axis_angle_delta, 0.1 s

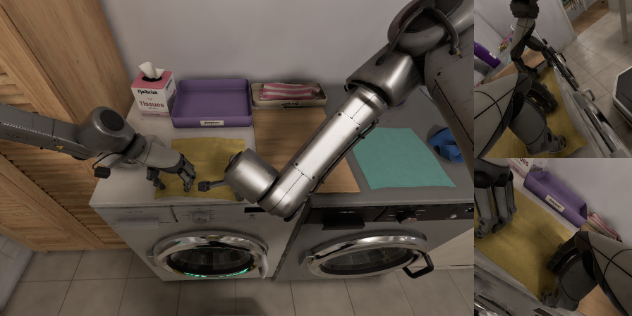R 491 -2 16, 2 0 -100, 100 2 2, 40, tips 13 19 134, 25 71 134, 7 79 135, -11 74 132. L 491 173 16, 0 -2 -100, -5 100 -2, 50, tips 13 -15 133, 25 -83 135, 6 -80 135, -11 -80 131. Base. Head 0 49. Camera 132 1 547, 66 0 -75, 0 -100 0

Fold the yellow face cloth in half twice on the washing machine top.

right position: 0.1 0.0 -0.3; rotation: -0.20 -0.96 -0.20 0.3; gripper: 1.1; thumb: 0.2 2.4 -0.5; index: -0.1 -0.7 -0.1; middle: 0.0 -0.5 -0.1; ring: 0.0 -0.2 0.0
left position: 0.0 0.1 -0.3; rotation: -0.85 0.53 0.05 0.2; gripper: 3.9; thumb: 0.1 -1.1 0.0; index: 0.0 0.7 0.0; middle: 0.0 0.3 0.0; ring: 0.0 0.5 0.0
base: 0.0 0.0 0.0
